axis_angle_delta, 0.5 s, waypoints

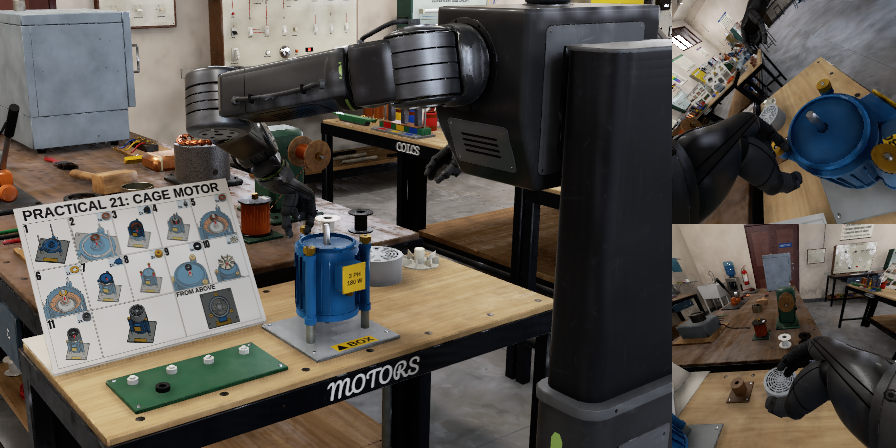R 524 -224 1023, 23 67 -71, 95 -32 0, 35, tips 13 15 104, 20 63 105, 5 63 105, -8 34 56, -18 33 50. L 545 96 956, 0 1 -100, -20 98 1, 18, tips 12 -16 104, 14 -58 105, 6 -36 62, -8 -34 55, -18 -33 50. Base. Camera -795 943 1412, 79 -55 -27, -57 -82 -1

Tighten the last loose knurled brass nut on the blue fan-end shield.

right position: 0.1 0.1 0.0; rotation: -0.22 0.97 -0.05 0.1; gripper: 3.5; thumb: 0.0 0.0 0.0; middle: 0.0 -0.1 0.0; ring: 0.0 0.0 0.0; little: 0.0 0.0 -0.1
left position: 1.7 0.2 -0.1; rotation: -0.25 -0.21 0.94 0.1; gripper: 2.0; thumb: 0.0 0.0 0.0; index: -0.2 -0.4 0.0; middle: 0.0 -0.1 0.0; ring: 0.0 0.0 0.0; little: 0.1 0.0 0.0
